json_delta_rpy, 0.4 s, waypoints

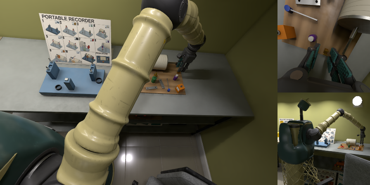R 849 -528 85, -1 0 -100, 95 32 -1, 34. Base. Camera 156 -325 752, 51 4 -86, 27 -96 11

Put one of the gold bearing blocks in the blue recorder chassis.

{"arm": {"position": {"x": 16.6, "y": -7.9, "z": -14.3}, "rotation": {"roll": -0.3, "pitch": -0.7, "yaw": -4.0}}, "base": {"forward": 0.1, "left": 0.0, "turn_left": 0.0}}
